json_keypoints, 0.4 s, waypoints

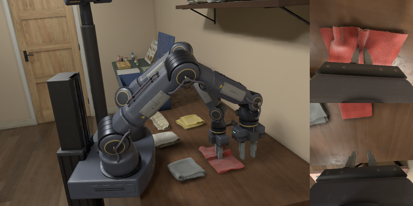R 549 -116 142, 0 0 -100, 97 26 0, 34. L 476 95 18, 1 0 -100, 33 -94 0, 13. Base. Camera 280 -1063 711, -7 94 -33, 100 5 -8
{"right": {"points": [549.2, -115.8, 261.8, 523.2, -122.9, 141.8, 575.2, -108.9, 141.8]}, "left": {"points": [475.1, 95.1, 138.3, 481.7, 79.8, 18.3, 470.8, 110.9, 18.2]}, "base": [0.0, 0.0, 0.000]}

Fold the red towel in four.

{"right": {"points": [549.3, -115.9, 261.8, 523.3, -123.0, 141.8, 575.3, -109.0, 141.7]}, "left": {"points": [475.5, 95.1, 142.5, 480.9, 82.0, 22.5, 471.6, 108.8, 22.5]}, "base": [0.0, -0.1, 0.000]}
